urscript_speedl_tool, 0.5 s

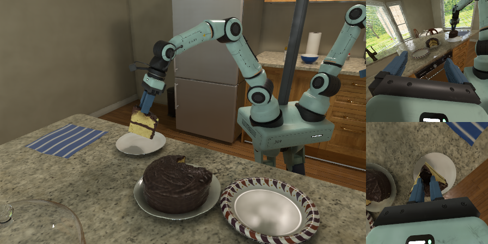R -152 364 916, -38 91 -18, -42 0 91, 19. L 701 246 948, -90 7 -43, -37 40 84, 94. Camera 532, -1 42 91, 100 2 0

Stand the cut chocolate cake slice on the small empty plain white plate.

speedl(in_tool([-0.016, 0.047, 0.072, -0.02, -0.01, 0.04]), a=5) # right
rq_move(207) # right
speedl(in_tool([0.000, 0.000, 0.000, 0.00, 0.00, 0.00]), a=5) # left
rq_move(0) # left
